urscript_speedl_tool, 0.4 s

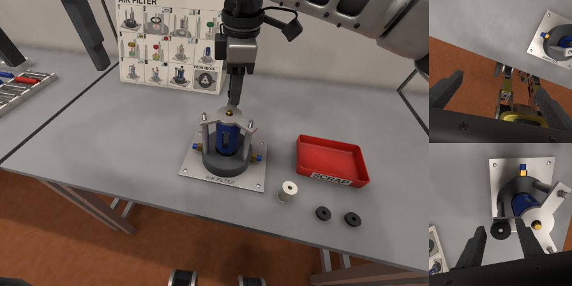R 45 238 351, -1 100 2, -3 1 -100, 45. L -204 106 233, 0 100 0, 100 0 -9, 110. Base. Head 5 50. Camera 420, 0 77 64, 100 0 0

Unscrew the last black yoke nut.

speedl(in_tool([-0.002, 0.000, 0.001, 0.01, 0.02, 1.16]), a=5) # right
rq_move(150) # right
speedl(in_tool([0.000, 0.000, 0.000, 0.00, 0.00, 0.00]), a=5) # left
rq_move(0) # left
set_base([0.000, 0.000, 0.000])
set_head([0.00, 0.00])
